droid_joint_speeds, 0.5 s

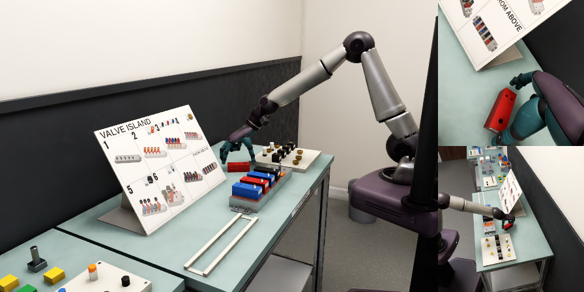R joints -15 30 13 95 26 25 -49, 531 300 44, 0 0 -100, 59 81 0, 96, tips 15 -11 123, 24 104 125, 7 104 125, -10 40 66, -21 39 59. Torso joints 549. Base. Camera -401 1072 472, 77 -56 -29, -60 -80 -3

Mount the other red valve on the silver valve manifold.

[0.01, 0.04, 0.03, 0.02, 0.01, -0.05, -0.03, 0.20, 0.000, 0.027, 0.002, 0.000, -0.021, 0.002, 0.000, -0.020, 0.000, 0.000, 0.000, 0.000, 0.000, 0.000, 0.000, 0.000, 0.000, 0.000, 0.000]
